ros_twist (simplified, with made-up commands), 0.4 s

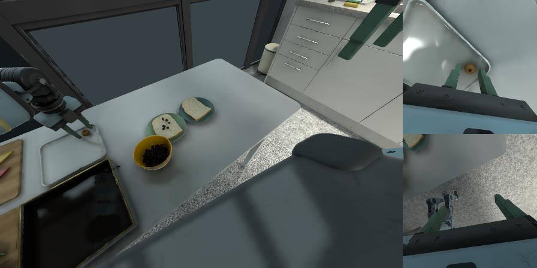R 323 -446 332, 0 0 -100, 0 -100 0, 110. L 695 232 28, -1 -1 -100, 65 -76 0, 40. Base. Camera 211 -33 440, 52 -26 -81, -45 -89 0

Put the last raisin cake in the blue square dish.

right_twist: {linear: {x: 0.000, y: 0.000, z: 0.000}, angular: {x: 0.00, y: 0.00, z: 0.00}}
right_gripper: {position: 0.110}
left_twist: {linear: {x: 0.000, y: 0.000, z: -0.011}, angular: {x: 0.00, y: 0.00, z: 0.00}}
left_gripper: {position: 0.023}
cmd_vel: {linear: {x: 0.000, y: 0.000}, angular: {z: 0.000}}
